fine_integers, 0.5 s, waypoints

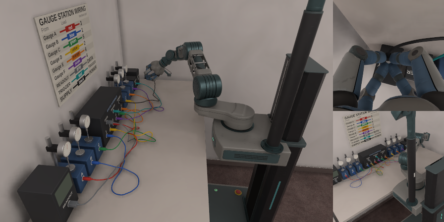R 618 -545 928, 72 -19 -67, 52 79 33, 9, tips 0 -18 155, 15 0 154, 0 10 151, -9 0 151. Base. Camera 287 956 1566, 11 -85 -52, -99 -13 0
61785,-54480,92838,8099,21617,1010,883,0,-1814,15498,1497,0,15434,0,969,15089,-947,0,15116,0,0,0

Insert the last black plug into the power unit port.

64761,-54623,92164,7267,21768,886,0,0,-1365,15297,849,0,15084,0,1020,15141,-998,0,15165,2,-1,-1
